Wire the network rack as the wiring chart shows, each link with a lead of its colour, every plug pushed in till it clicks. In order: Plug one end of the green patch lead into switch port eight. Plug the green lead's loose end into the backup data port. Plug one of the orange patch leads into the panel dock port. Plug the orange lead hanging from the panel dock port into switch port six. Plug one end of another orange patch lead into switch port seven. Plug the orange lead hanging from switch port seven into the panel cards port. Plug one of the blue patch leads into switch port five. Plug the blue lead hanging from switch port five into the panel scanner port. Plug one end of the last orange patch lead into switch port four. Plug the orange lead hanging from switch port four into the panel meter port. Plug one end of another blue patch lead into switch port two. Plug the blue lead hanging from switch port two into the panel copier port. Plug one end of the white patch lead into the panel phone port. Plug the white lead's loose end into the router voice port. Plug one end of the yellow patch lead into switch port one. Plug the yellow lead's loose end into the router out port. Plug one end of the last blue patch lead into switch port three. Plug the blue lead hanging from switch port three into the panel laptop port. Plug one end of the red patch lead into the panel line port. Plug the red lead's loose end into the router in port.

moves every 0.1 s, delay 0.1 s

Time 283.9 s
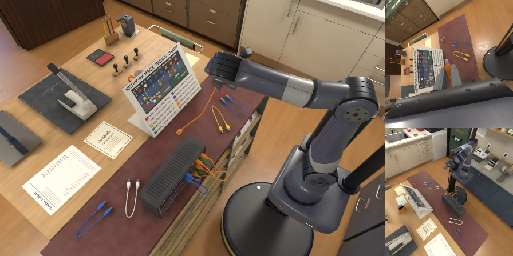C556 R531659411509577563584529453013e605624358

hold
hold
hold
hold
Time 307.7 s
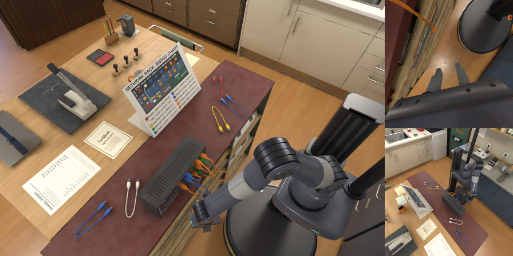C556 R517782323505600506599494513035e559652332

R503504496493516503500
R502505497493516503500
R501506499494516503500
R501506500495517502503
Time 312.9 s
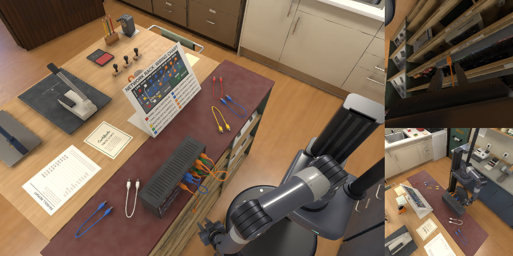C556 R515819338463566565414501450029e546696304

R490509515502508498500
R491508513501507498500
R494507511500506499500
R496505508500505500500
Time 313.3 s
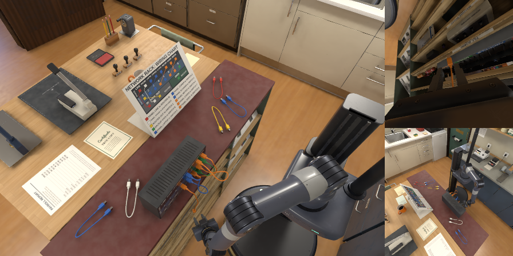C556 R511823344472566570409504460029e542701309

R498503505500503500503
R499501503
hold
hold
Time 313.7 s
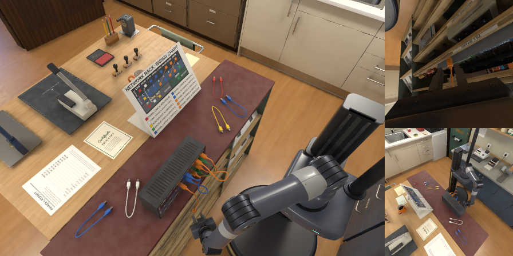C556 R510825346475566571407505463029e541703312

R501499500500500500503
R501499500500500500495
hold
hold
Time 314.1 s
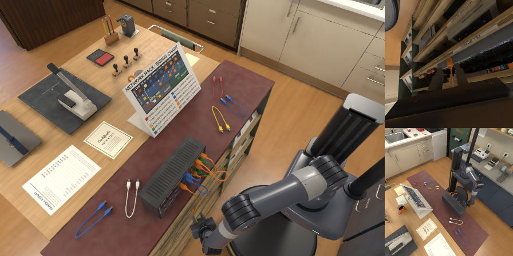C556 R510824346475566571407505463027e541703312

hold
R500501501
R499502503
R499503504501501501500
R499503505
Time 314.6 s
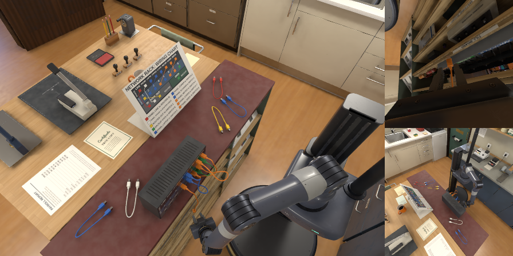C556 R509825346475566571407505463027e541704312

R498503504501501500500
R498503504501502500500
R498504504
R499504505
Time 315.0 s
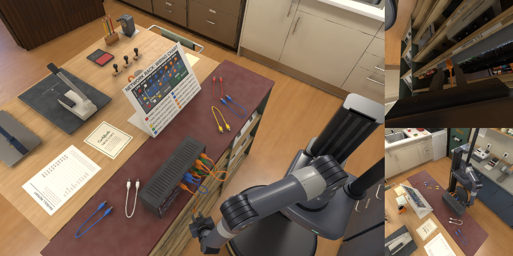C556 R508827348476564573406505466027e540707313

R499503505500501501500
R499502505
R499502504
R500503504501501500500
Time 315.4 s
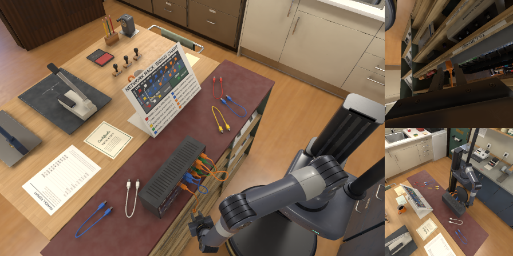C556 R508828350477564574406504467027e539708314

R500503504
R499503504
R499503504
R499504505
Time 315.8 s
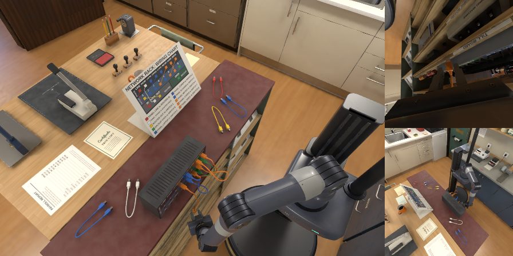C556 R507830351478563574405504468027e539710315

R499503505
R499503504
R499502503
R499501503
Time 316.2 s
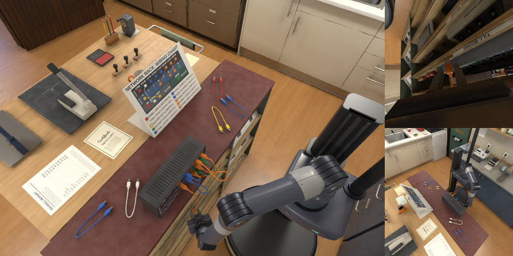C556 R507831353478563574405504468027e538712317

hold
hold
R501500500
hold
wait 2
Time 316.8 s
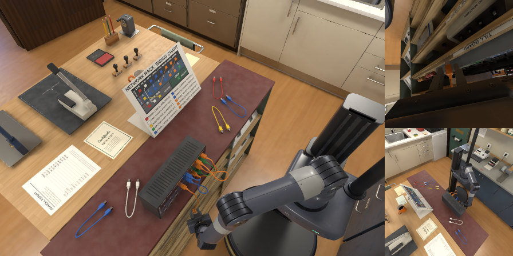C556 R506832354478563574405504468027e538713317

R500499500500500500473
hold
hold
hold
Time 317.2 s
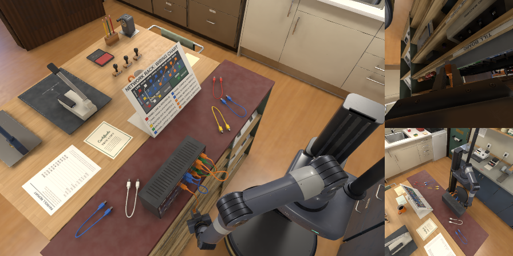C556 R506832354478563574405504468015e538713317

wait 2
R502498499
R504495498
R507492496
R510489494
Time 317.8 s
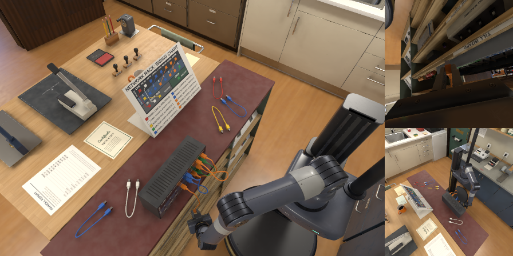C556 R507830353478563574405504468015e538712317

R512486492499501501500
R513483492499501502500
R515481492498503505500
R517480492496505507500
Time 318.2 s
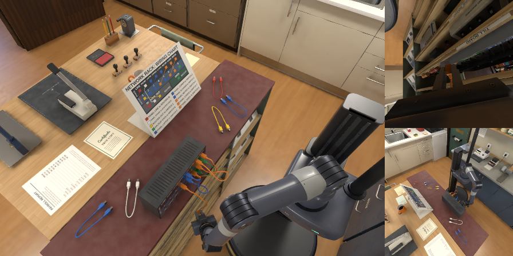C556 R512824350477564574405502469015e540705313

R518479491494506510500
R519478492494507511500
R519477492493507512500
R519476493492507512500
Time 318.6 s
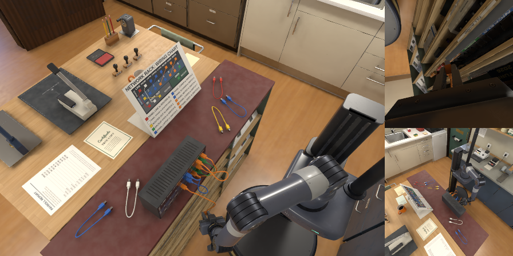C556 R520815346474566570404485478015e544694310

R517475494492508512500
R514476495492509512500
R510477497491509512500
R506478498491509512500
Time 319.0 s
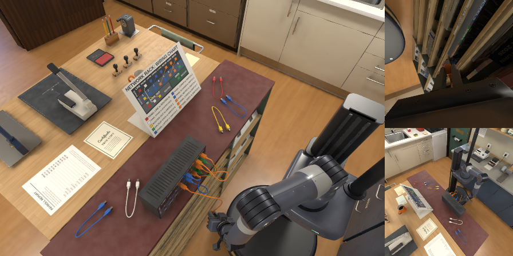C556 R527805343469569565407465493015e549681308

R503479499492509511500
R501479500492509511500
R501478500491510511500
R501478499491510511500
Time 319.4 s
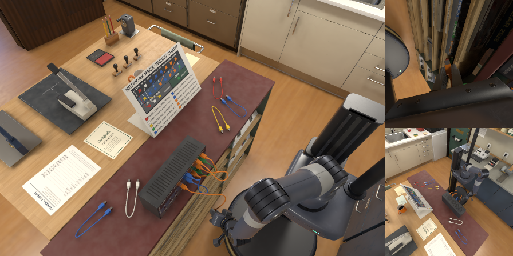C556 R528796343466572560414450511015e554671310

R500478500491510511500
R499479501491510511500
R499479501490510512500
R500480500490510512500
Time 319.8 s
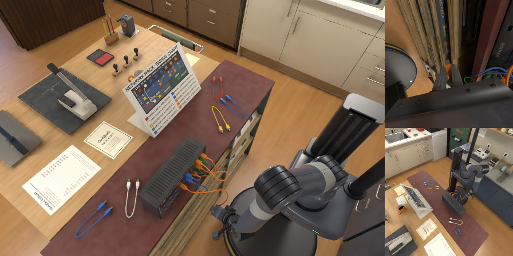C556 R527787342462574555427440531015e559660315

R501480500490510511500
R500480501490509510500
R498480501491509510500
R498481499491509510500
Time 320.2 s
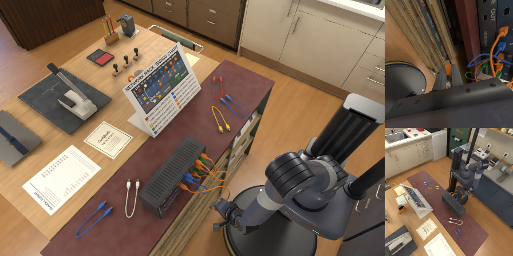C556 R527778342458576550443435550015e565651319

R499481498490510510500
R500481499490509509500
R500488500494505506500
hold
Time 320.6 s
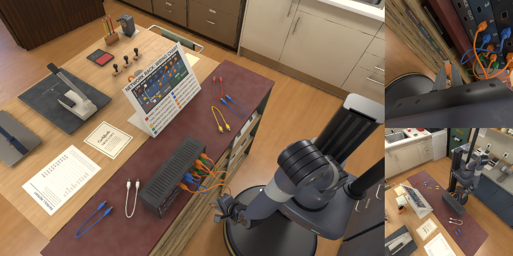C556 R527770342453576545459436566015e572644324

hold
hold
hold
R501491500496504504500
R500483500491508508500
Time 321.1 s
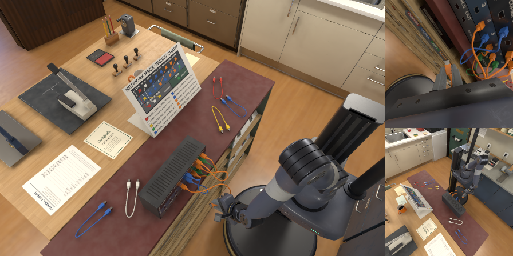C556 R527770342453576545460436566015e572643324

R500480501489509510500
R499481502489510510500
R499483503490510509500
R499484506490511509500
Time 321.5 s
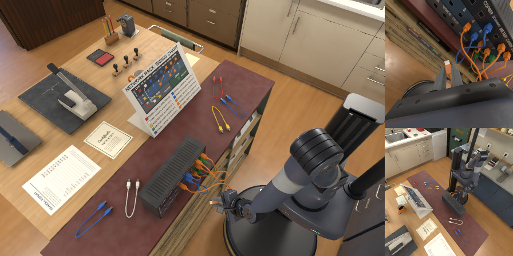C556 R527762342448576540478443579015e579637329

R499486509490511509500
R499487511490512508500
R500489513491512507500
R499490515491513507500
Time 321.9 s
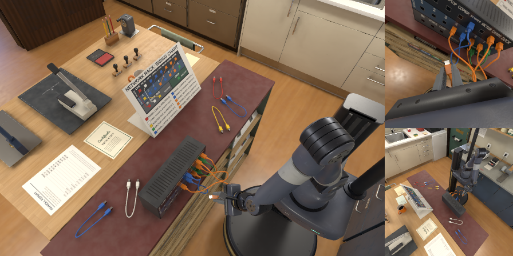C556 R526756345445575538499454589015e585633334

R499491515491513507500
R501491514491512507500
R501491514491512508500
R499491515491513508500
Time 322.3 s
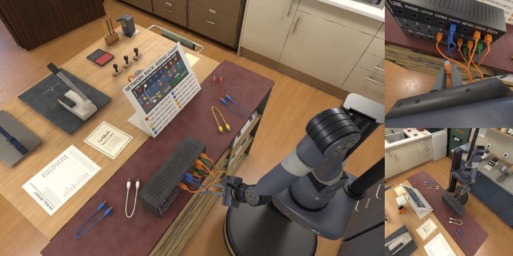C556 R526752351444574538520468593015e589631339

R497491515491513507500
R496493516491513507500
R494495514491512507500
R491497513491512507500
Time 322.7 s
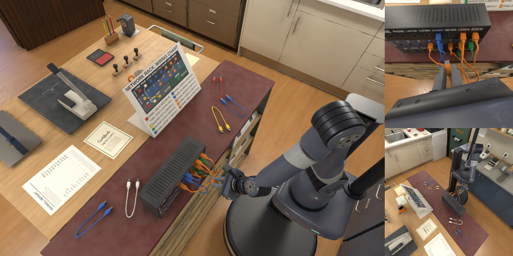C556 R525749358444573538540484590015e592629343

R488500512492510506500
R486503512494508504500
R485505511497505502500
R486506511498503501500
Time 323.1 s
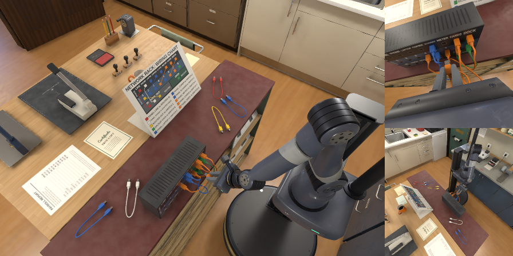C556 R520749363443573538554499584015e590630346

R485506511
R486506511
R488504509
R490502507
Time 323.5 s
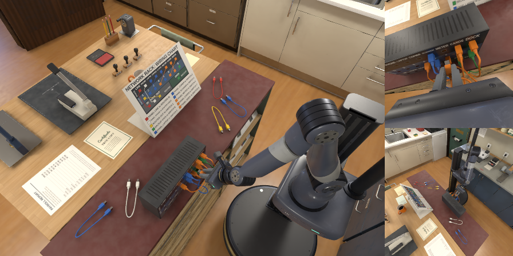C556 R513751368444573538557501582015e583633348

R494501504
R497501502
hold
hold
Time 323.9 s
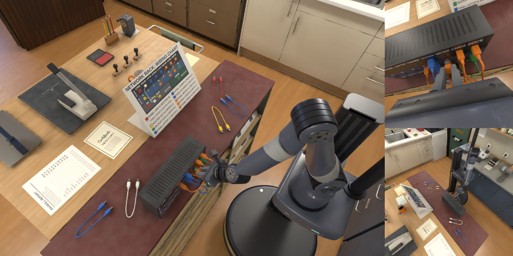C556 R510752370444573538557500582015e581634349

hold
R499499500
R498498501
R497498502
R497497502
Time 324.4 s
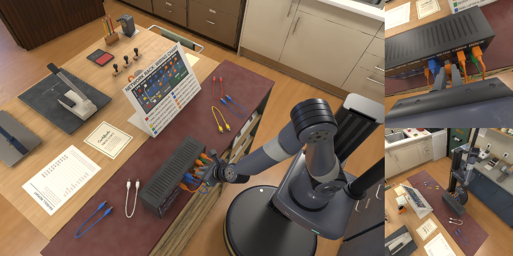C556 R509752370444573538557500582015e581634349

R497498501
hold
R498499501
R498499501
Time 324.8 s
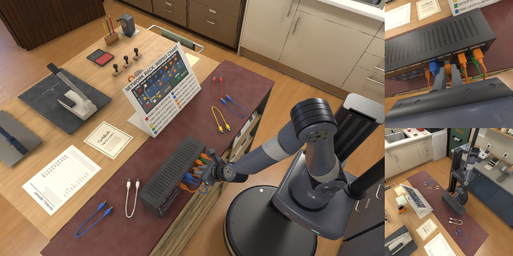C556 R508751371444573538557500582015e581634349

R498499502
hold
R498499501
R498499501
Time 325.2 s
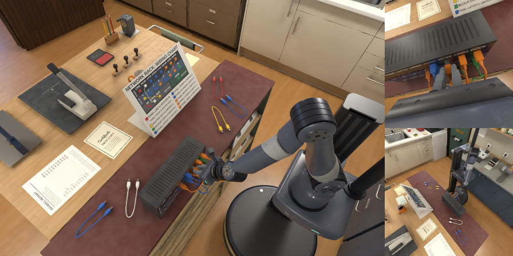C556 R507751371444573538557501582015e581634349

R498499501
R497499501
R497499502
R497498503
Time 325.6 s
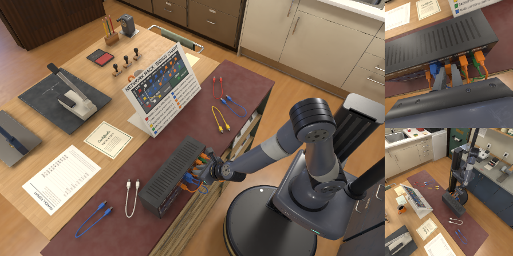C556 R507751372444574538557500582015e580634350

R497498502
R497498502
R497498502
R497497502
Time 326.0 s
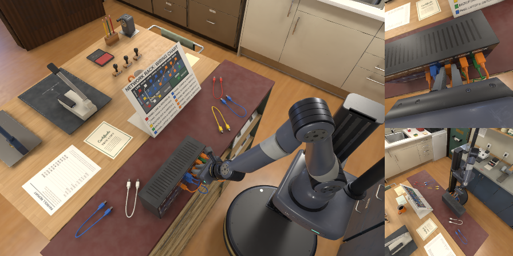C556 R506751372444574538557500582015e580634350

R496497502
hold
R496498502
R495498502
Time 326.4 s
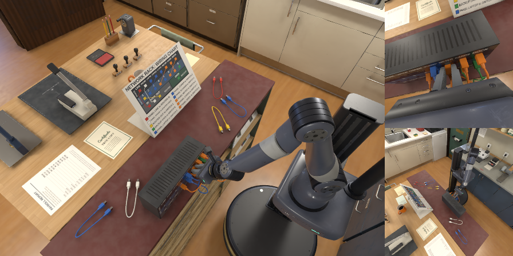C556 R506751372444574538557500582015e580634350

R494498503
R494498504
R493498504
R494497504
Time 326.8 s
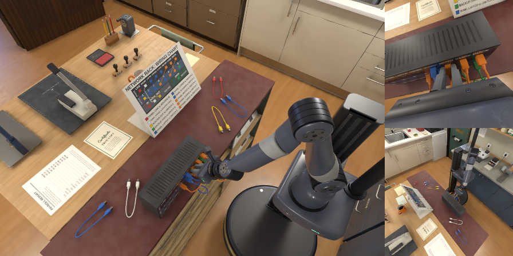C556 R505751373444574538557500582015e579635350

hold
R496497503
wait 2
R497498502
R498498501
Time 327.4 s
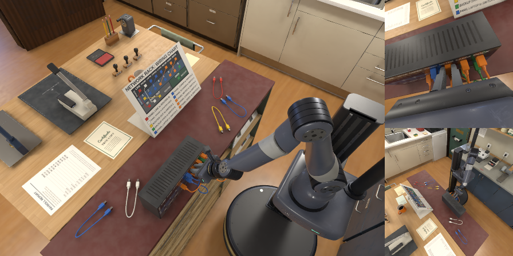C556 R505751373444574538556501583015e579635351

R499498500
R500498500
R501498500
hold
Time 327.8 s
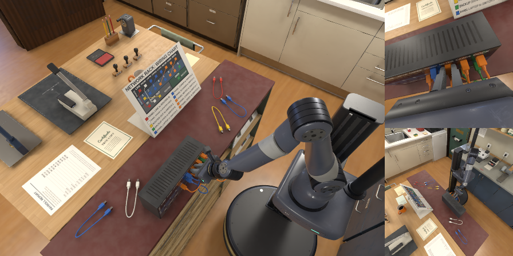C556 R505752373444574538557501582015e579635350

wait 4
R502498499
hold
hold
R502498498
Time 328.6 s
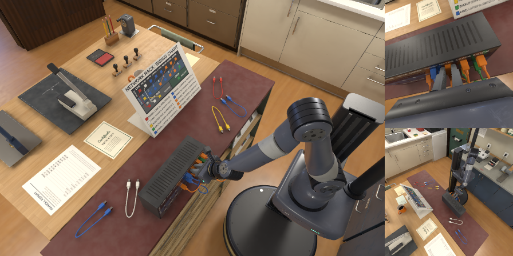C556 R505752373444573538557500582015e579635350

hold
hold
hold
hold
R501499500
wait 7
R501500500500500500514
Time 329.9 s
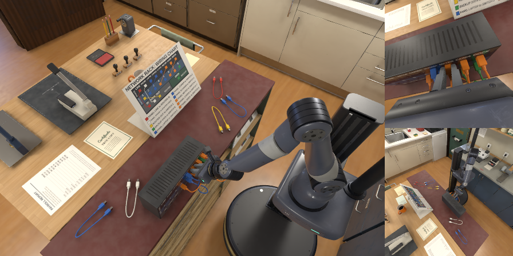C556 R505752373444573538557500582015e579635350

R501500500500500500510
hold
R500499500
hold
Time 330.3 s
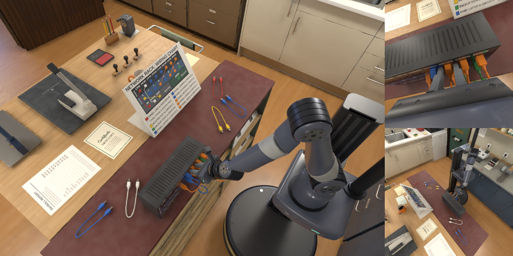C556 R505752373444573538557500582025e579635350

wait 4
R501500499
hold
hold
hold
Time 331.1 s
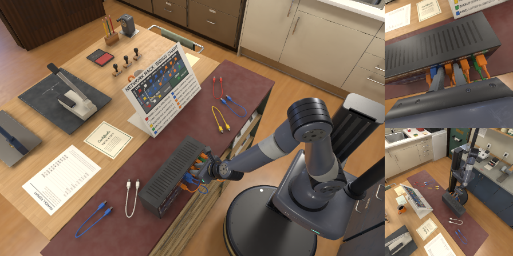C556 R505752373444573538557500582025e579635350

R502498499
R503495498
R504494497
R505494497
R508493496
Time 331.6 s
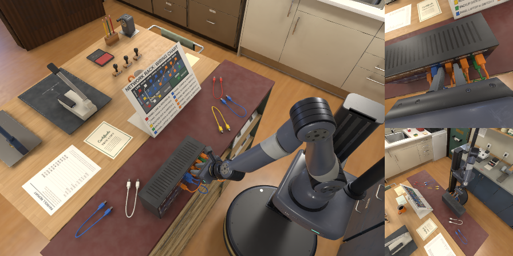C556 R506750372444573538557500582025e581634350

R510491494
R513490491
R515489489500500501504
R516487490501501501500
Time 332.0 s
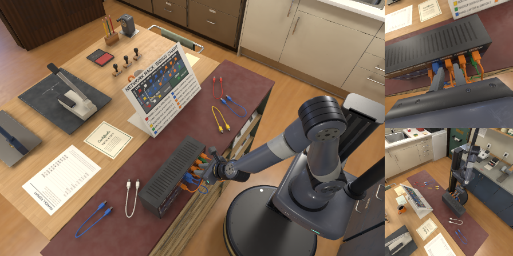C556 R510747370444573538557500582025e586631349

R514485493
R511483498501502501500
R509482504501504502500
R505485509501505501500
